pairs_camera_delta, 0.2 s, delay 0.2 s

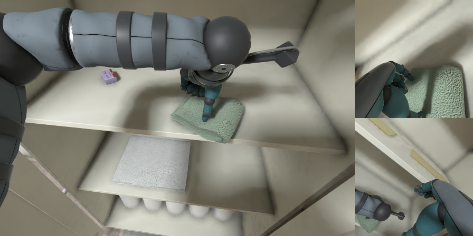R 66 -141 70, 12 45 89, 19 -89 42, 96, tips 15 -12 123, 21 106 124, 4 106 125, -13 107 122, -28 104 102. L 63 -34 437, 0 68 73, 8 73 -68, 46, tips 11 -5 123, 15 -89 124, 6 -43 75, -10 -41 66, -21 -39 60. Camera 1264, 0 -71 -71

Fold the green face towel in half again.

R: position x=+0 y=+0 z=+0 | L: position x=-3 y=+23 z=-18 rotation rx=-0.5 ry=-11.0 rz=-10.7 grip=+2 thumb thumb_x=+1 thumb_y=+3 thumb_z=+0 index index_x=+0 index_y=+1 index_z=+1 middle middle_x=+0 middle_y=+0 middle_z=+0 ring ring_x=+0 ring_y=+0 ring_z=+0 little little_x=+0 little_y=+0 little_z=+0
